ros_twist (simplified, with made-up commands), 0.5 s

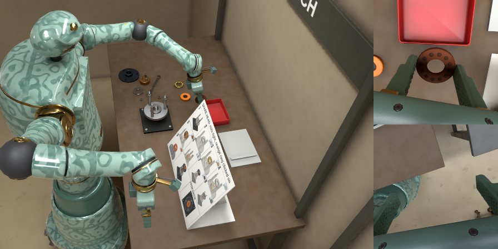R 330 -465 319, 1 0 -100, 0 -100 0, 110. L 591 186 128, 24 -3 -97, -4 -100 2, 53. Base. Camera 347 -1014 1290, 10 66 -74, 99 -10 5

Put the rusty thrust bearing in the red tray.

right_twist: {linear: {x: 0.000, y: 0.000, z: 0.000}, angular: {x: 0.00, y: 0.00, z: 0.00}}
right_gripper: {position: 0.110}
left_twist: {linear: {x: 0.112, y: 0.006, z: -0.074}, angular: {x: 0.01, y: -0.16, z: -0.09}}
left_gripper: {position: 0.043}
cmd_vel: {linear: {x: 0.000, y: 0.000}, angular: {z: 0.000}}
